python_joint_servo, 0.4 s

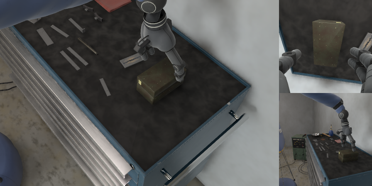R joints -23 133 12 101 -57 22 36, 747 -618 119, 20 -10 -97, 0 99 -10, 120, tips 0 -72 176, 15 70 178, -15 70 178. Torso joints 555. Camera 254 -1016 826, 42 41 -81, 75 -66 5
arm.servo_j([-0.408, 2.318, 0.211, 1.766, -0.990, 0.392, 0.626])
arm.gripper.move(0.120)
arm.move_thumb(0.000, -0.072, 0.176)
arm.move_index(0.015, 0.070, 0.178)
arm.move_middle(-0.015, 0.070, 0.178)
torso.move(0.555)

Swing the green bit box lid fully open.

arm.servo_j([-0.445, 2.298, 0.213, 1.786, -0.958, 0.341, 0.646])
arm.gripper.move(0.092)
arm.move_thumb(0.000, -0.059, 0.176)
arm.move_index(0.015, 0.055, 0.178)
arm.move_middle(-0.015, 0.055, 0.178)
